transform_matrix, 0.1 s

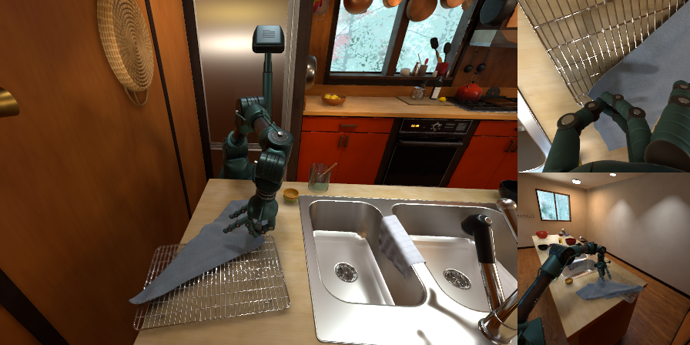R 665 176 994, -1 -15 -99, -8 -99 15, 0, tips 0 -5 143, 35 100 132, 12 3 147, -12 3 146, -35 98 133. Camera 1212 213 1552, -85 -5 -52, -7 100 0
matrix: 0.997 -0.078 -0.011 0.665 -0.079 -0.986 -0.147 0.176 0.000 0.147 -0.989 0.994; gripper: 0.000; thumb: 0.000 -0.005 0.143; index: 0.035 0.100 0.132; middle: 0.012 0.003 0.147; ring: -0.012 0.003 0.146; little: -0.035 0.098 0.133

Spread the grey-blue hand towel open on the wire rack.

thumb: 0.000 -0.006 0.143; index: 0.035 0.097 0.134; middle: 0.012 0.003 0.146; ring: -0.012 0.004 0.146; little: -0.035 0.099 0.132
